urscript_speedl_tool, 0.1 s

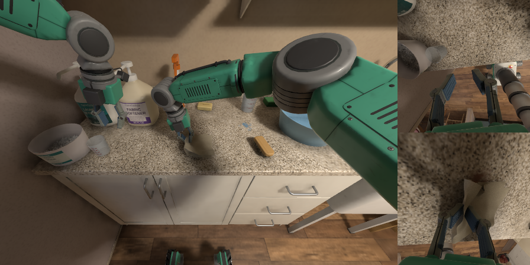R -44 397 392, 25 97 1, 97 -25 5, 4. L -262 251 321, -21 98 0, 98 21 0, 34. Base. Head 0 42. Camera 1337, 0 67 74, 100 0 0

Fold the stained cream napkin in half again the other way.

speedl(in_tool([0.000, -0.003, -0.001, -0.03, 0.01, 0.00]), a=5) # right
rq_move(241) # right
speedl(in_tool([0.000, 0.000, 0.000, 0.00, 0.00, 0.00]), a=5) # left
rq_move(180) # left
set_base([0.000, 0.000, 0.00])
set_head([0.00, 0.00])
